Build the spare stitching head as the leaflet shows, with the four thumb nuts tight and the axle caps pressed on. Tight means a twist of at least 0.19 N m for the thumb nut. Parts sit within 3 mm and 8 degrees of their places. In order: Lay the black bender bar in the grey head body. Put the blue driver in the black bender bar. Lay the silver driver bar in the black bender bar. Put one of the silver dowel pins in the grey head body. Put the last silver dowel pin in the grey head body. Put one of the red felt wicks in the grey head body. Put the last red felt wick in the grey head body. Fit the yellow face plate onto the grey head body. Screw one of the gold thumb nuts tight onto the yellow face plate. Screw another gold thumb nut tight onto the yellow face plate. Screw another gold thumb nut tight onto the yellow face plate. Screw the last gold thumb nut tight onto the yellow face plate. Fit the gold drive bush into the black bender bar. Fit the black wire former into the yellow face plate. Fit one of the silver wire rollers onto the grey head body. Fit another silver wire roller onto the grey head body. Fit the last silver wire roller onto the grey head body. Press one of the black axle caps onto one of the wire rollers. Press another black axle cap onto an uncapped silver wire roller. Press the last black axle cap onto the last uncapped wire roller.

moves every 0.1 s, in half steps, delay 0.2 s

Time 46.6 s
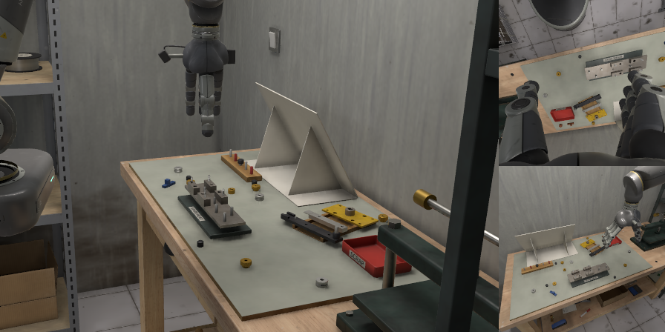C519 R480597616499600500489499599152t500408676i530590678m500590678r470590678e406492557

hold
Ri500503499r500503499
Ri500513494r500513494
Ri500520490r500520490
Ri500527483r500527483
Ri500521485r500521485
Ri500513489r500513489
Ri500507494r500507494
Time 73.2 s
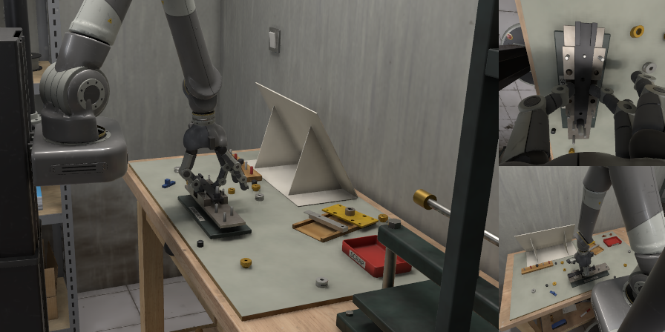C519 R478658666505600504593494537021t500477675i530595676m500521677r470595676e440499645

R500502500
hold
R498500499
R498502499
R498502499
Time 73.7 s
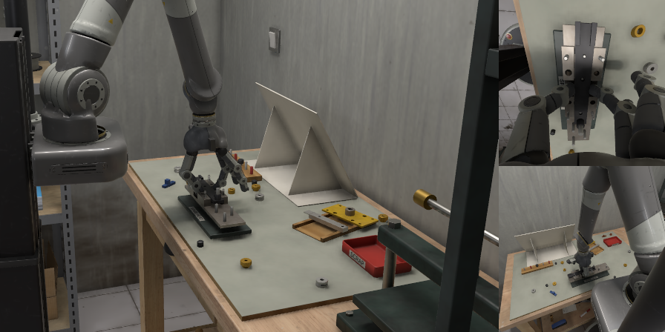C519 R478659666505600504593494537021t500477675i530595676m500521677r470595676e441500645

R500500500
R500498500
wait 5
R500500500t500518493m500472488
Rt500507498m500489497
Rt500499500m500501500
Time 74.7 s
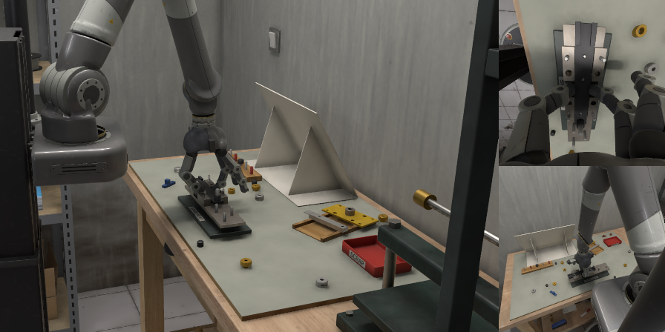C519 R478659666505600503593494537021t500477675i530595676m500522678r470595676e441500646

Rt500498500m500501500
Rt500496500m500502499
Rt500495500m500503499
Rt500494500i500514493m500504500r500514493
Rt500494501i500517491r500517491
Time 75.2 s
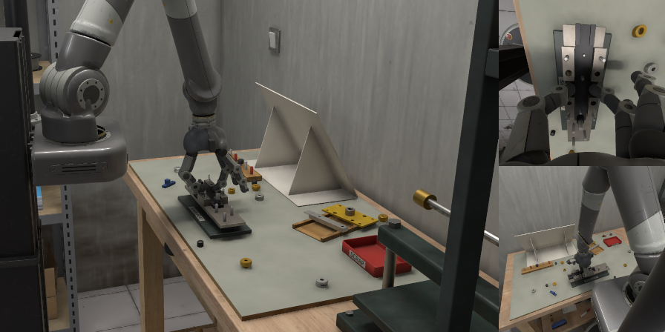C519 R478659666505600504593494537027t500474675i530595676m500525678r470595676e441500646

Rt500494501i500516490m500502501r500516490
Rt500495501i500515489r500515489
Ri500513490m500501500r500513490
Rt500500501
Rt500502500i500505496r500505496
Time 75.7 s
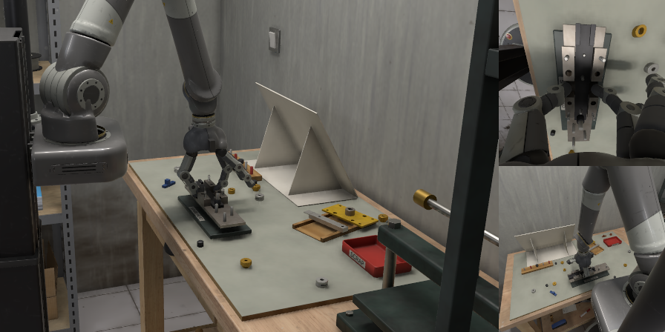C519 R478659666505600504593494537037t500468676i530617663m500528678r470617663e441500646

Ri500503498r500503498
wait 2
R500494500
R500486500
R500472497499500502500
R500460500498498503500
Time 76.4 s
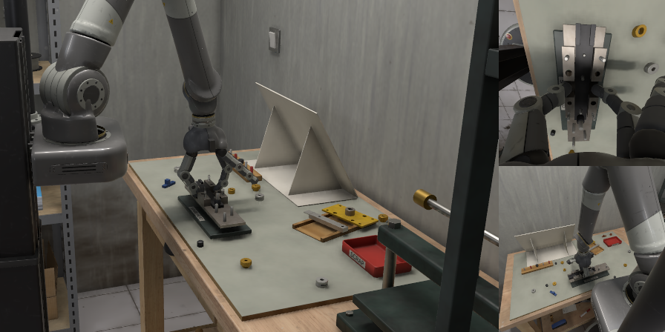C519 R478658666505600504593494537036t500469676i530625657m500528678r470625657e440499645

R499450504499494504500
R495448506498490506500
R489466514498480503500
R486488524499470502500
R483502528499466502500
